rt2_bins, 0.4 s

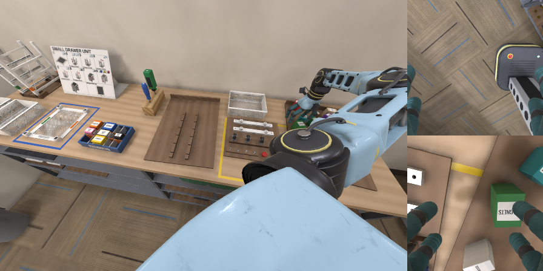R 157 -749 890, 0 1 -100, -60 -80 -1, 72, tips 19 -44 131, 19 44 131, -19 44 131, -19 -44 131. L 375 423 1144, 0 0 -100, 0 -100 0, 112, tips 19 66 131, 19 -66 131, -19 -66 131, -19 66 131. Base. Head -42 53. Camera 105 -53 1399, 45 -40 -80, -66 -75 0

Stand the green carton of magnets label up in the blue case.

0 127 128 128 128 128 128 91 128 128 128 128 128 128 128 128 128 128 128 128 127 128 128 128 128 128 0 128 128 128 128 128 128 128 128 128 128 128 128 96 101 127 128 128
